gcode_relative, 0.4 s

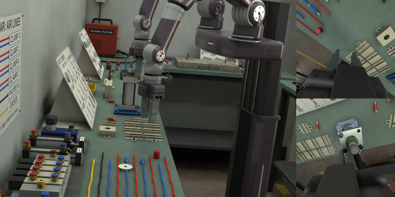R 413 -86 184, 0 0 -100, -27 -96 0, 12. L 473 339 111, 0 0 -100, 34 -94 0, 39. Base. Camera 931 1868 543, -27 -93 -22, -96 26 9

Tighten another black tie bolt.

T1 G91 G1 X5.1 Y6.3 Z-0.4 A0.1 B-0.3 C-50.0 S0.3
